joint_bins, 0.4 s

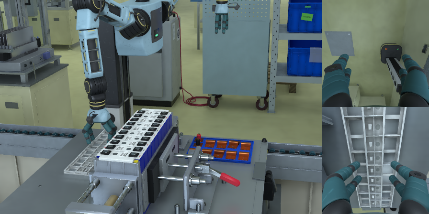R joints 28 128 -115 119 -63 8 -42, 16 -524 51, 0 0 -100, -100 1 0, 65, tips 19 -41 131, 19 41 131, -19 41 131, -19 -41 131. L joints -5 108 18 121 112 -92 125, 370 342 337, 0 0 -100, 0 -100 0, 112, tips 19 66 131, 19 -66 131, -19 -66 131, -19 66 131. Torso joints 821. Base. Camera 666 -2009 734, -25 91 -33, 97 25 -3

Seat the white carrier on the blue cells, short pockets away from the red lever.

126 123 128 125 128 125 130 150 128 128 128 128 128 128 128 128 128 128 128 128 128 128 128 128 128 128 128 255 128 128 128 128 128 128 128 128 128 128 128 128 128 128 128 128
